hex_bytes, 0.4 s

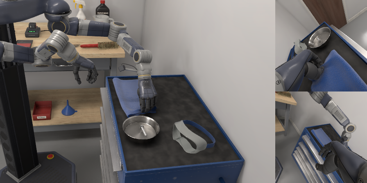R -189 612 1045, 0 100 0, 81 0 59, 29, tips 15 25 125, 21 68 125, 4 69 125, -12 69 121, -27 70 109. L 79 723 1011, -1 100 0, -27 0 96, 0, tips 14 -44 121, 17 -60 125, 4 -58 124, -12 -54 121, -28 -55 109. Camera 740, 4 53 85, 100 -8 0

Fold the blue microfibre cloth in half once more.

7F9802802800800800B3C8008008008008008008008008008008008008008008007F796065F800800800FFF8008008008008008007FA80C80480180D8007FF811800
